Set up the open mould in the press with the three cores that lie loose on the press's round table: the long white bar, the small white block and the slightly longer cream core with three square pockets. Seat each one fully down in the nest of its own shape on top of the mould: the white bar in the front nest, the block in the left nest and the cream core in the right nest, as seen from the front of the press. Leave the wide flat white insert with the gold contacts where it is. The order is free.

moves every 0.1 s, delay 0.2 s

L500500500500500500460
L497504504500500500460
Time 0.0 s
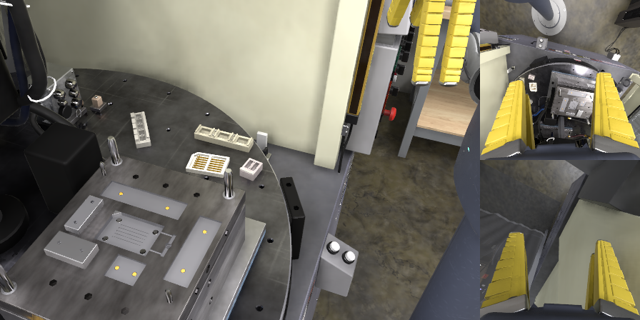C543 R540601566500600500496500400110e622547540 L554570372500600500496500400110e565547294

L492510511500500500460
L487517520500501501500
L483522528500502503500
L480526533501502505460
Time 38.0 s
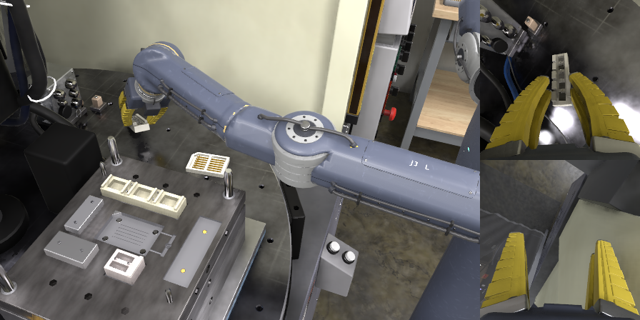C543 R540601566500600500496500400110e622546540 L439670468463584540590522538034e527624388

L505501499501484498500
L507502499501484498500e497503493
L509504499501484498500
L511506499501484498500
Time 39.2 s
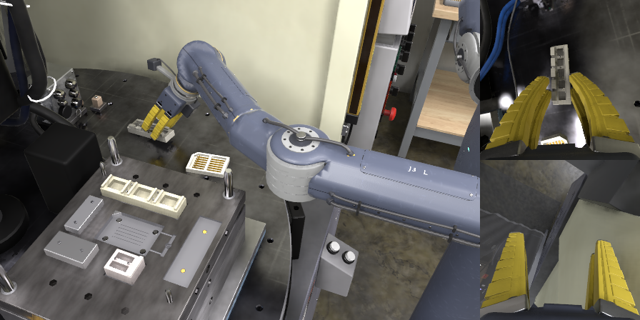C543 R540601566500600500496500400110e622546540 L451677467448584515546513588033e525627383

L506505499
L504503499500500500520
hold
hold
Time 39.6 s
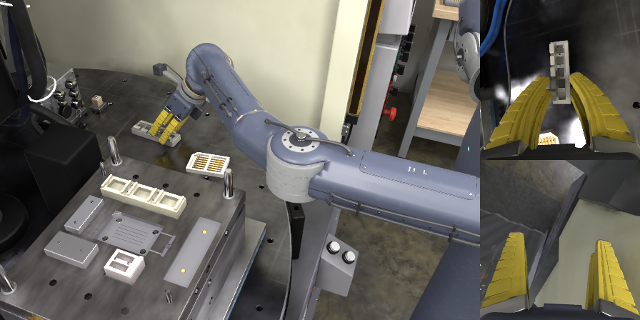C543 R540601566500600500496500400110e622546540 L454680467447584512541513590033e525628383

L500500500
hold
hold
L500499500
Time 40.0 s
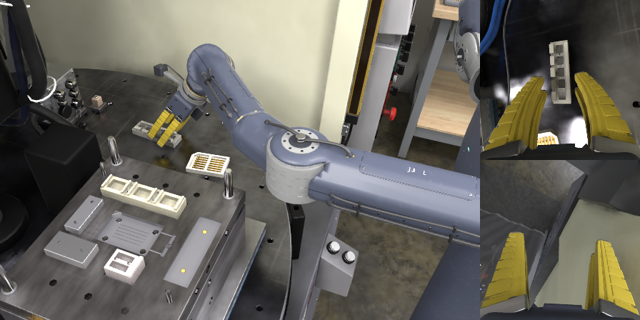C543 R540601566500600500496500400110e622546540 L455680467447584512541512591054e525628382

L499493500
L498486501501501499500
L493484504503502497500
L487487506505504496500
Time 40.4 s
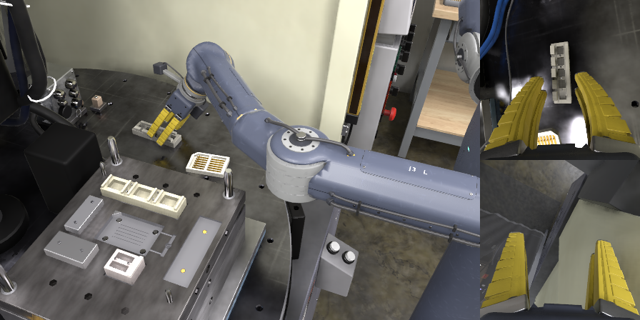C543 R540601566500600500496500400110e622546540 L454678467448584512541512590054e525627383

L484493508505505496500
L485498507505504496500
L490500507504502497500
L493500504502501499500
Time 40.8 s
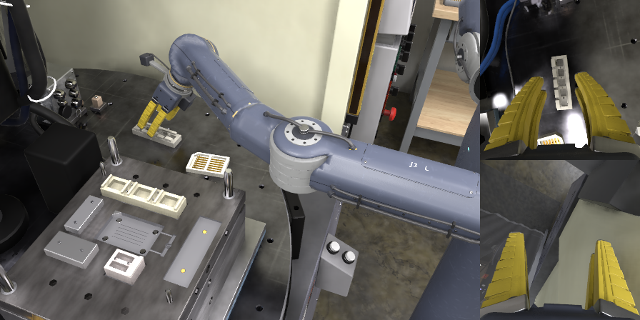C543 R540601566500600500496500400110e622546540 L449674469454586521547504588054e526625386

L497500503
hold
hold
hold
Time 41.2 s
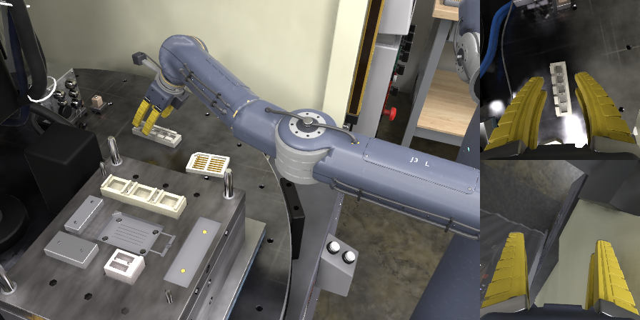C543 R540601566500600500496500400110e622546540 L446674471456587524548500588054e528626391

L500507499500498500500
L500513499500497500500
L500516500500498500500
L501514500
L501512500
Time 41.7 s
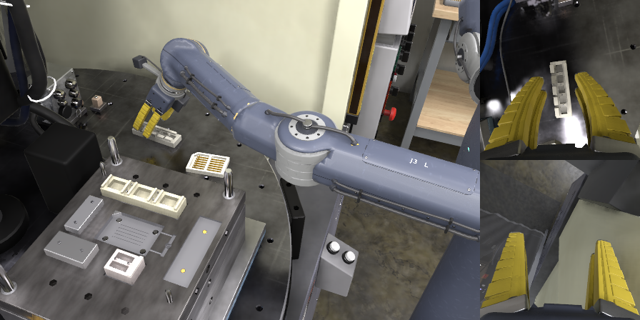C543 R540601566500600500495500400110e622546540 L446677471456587523546500589054e529627392

L500509500
hold
L500501500
L500500500500499500473
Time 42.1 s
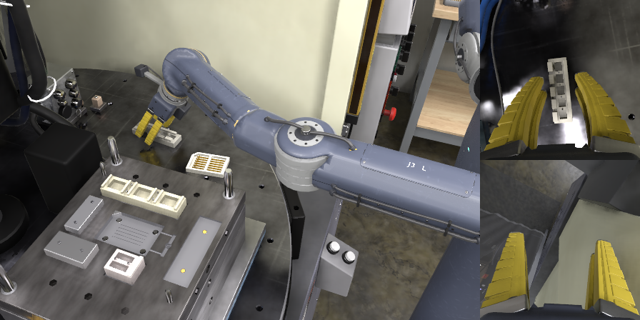C543 R540601566500600500496500400110e622546540 L447682471455587522545500589054e529630392

hold
hold
hold
hold
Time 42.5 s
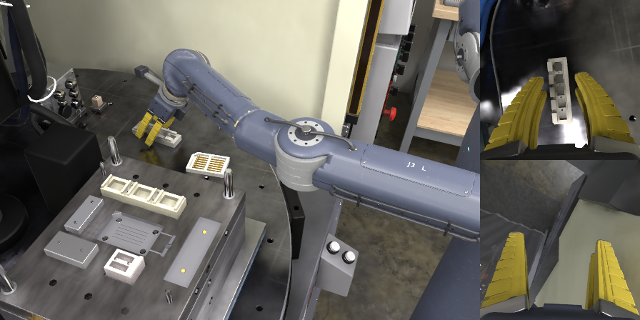C543 R540601566500600500496500400110e622546540 L447682471455587522544500590053e529631392

hold
hold
hold
L500500500500500500492
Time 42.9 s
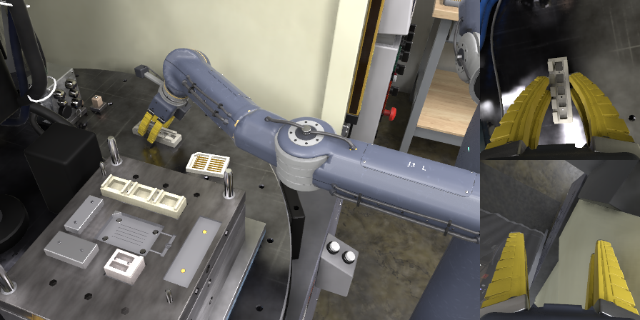C543 R540601566500600500496500400110e622546540 L447682471455587522544500590033e529630392

L500494500
L500487500
L500478499
L500472499
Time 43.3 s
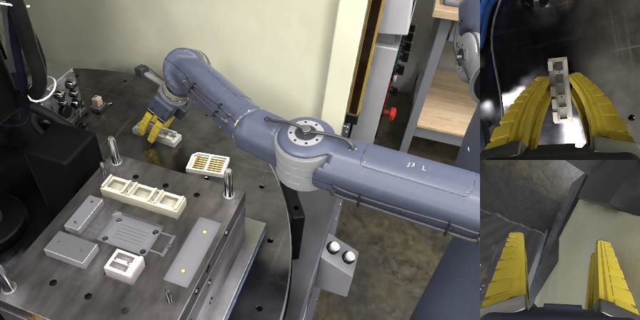C543 R540601566500600500495500400110e622546540 L447681471455587522544500590033e529630392

L499469499
L499470500
L500475501
L500482501
